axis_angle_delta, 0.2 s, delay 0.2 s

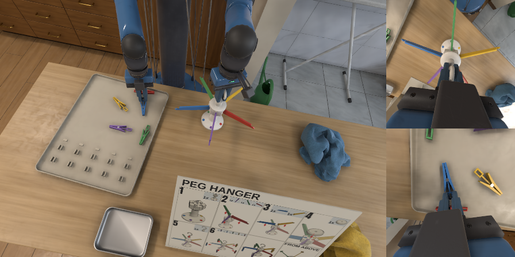R 345 -219 841, 17 -2 -99, -12 -99 0, 10. L 491 32 987, 0 0 -100, -5 100 0, 11. Camera 852 -205 1556, -41 19 -89, 24 97 9

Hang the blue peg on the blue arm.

right position: 0.0 0.0 2.4; rotation: 0.23 -0.24 0.94 0.1; gripper: 0.0
left position: 0.0 0.0 0.0; rotation: -0.60 -0.80 0.02 0.1; gripper: 0.0
